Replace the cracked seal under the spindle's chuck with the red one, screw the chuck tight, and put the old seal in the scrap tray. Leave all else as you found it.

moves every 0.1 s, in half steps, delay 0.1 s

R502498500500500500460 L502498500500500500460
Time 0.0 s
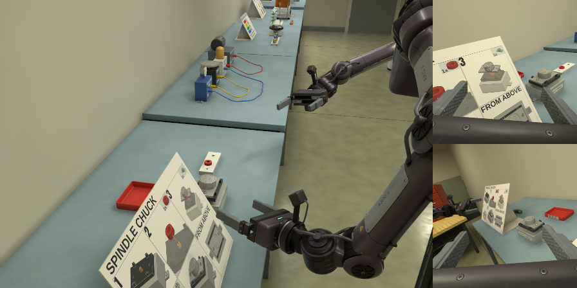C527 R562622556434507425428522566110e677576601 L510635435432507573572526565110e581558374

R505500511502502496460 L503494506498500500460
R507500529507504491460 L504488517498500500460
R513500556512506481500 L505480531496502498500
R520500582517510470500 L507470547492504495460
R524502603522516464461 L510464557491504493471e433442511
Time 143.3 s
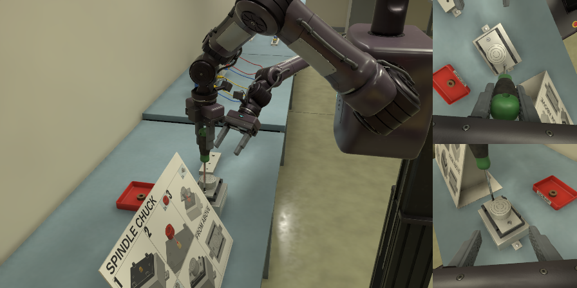C527 R506646527449562440424500564070e600587613 L490627498500600501562501421031e522524435

L502486496498454500500
L500492500500406500500
L500498500502388500500
L498498498502386500500
L498498498500386500500
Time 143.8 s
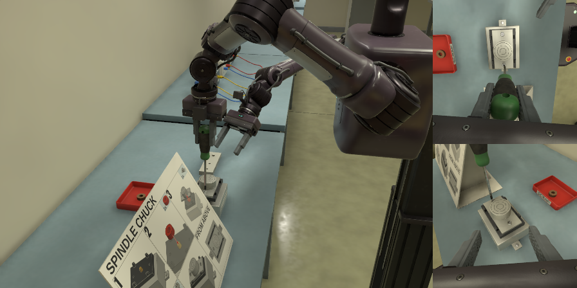C527 R505646527449562440424500564070e600587613 L490626498500600500597500476031e519527432

L498498498500384500500e484524498
L500500498500384500500e490516499
L500498496500384500500
L501498494500386500500
L501498494500386500500e494510499
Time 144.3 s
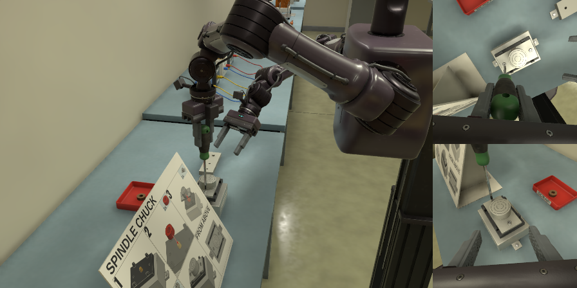C527 R506646528449562440424500564070e600587613 L490625498500600500564500577031e515534430

L501500494500384500500e500500504
L502498496500384500500e502498504
L503498494500384500500e498504502
L503498494500384500500e498502502
L503500494500384500500e500500502
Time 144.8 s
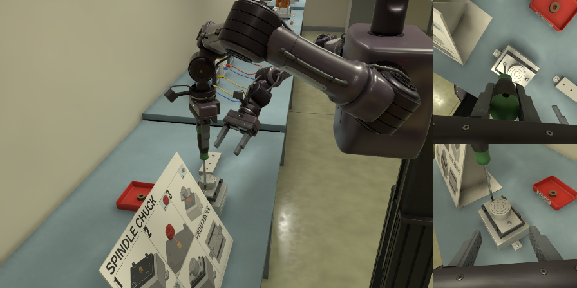C527 R506646528449561440424500564070e600587613 L489625497500600500459500591031e514535429

L503498494500386500500e500500502
L505498494500384500500e500502502
L506498497500384500500e498504502
L506498497500384500500e500500504
L504498496500386500500e500502504
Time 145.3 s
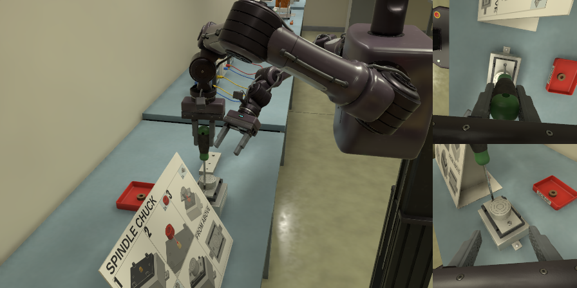C527 R505646527449561440424500564070e600587613 L490625496500600500400500503031e514535428

L504498498500398500500e501498506
L504500498500418500500e499498506
L504508498500452500500
L504516496
L502512496
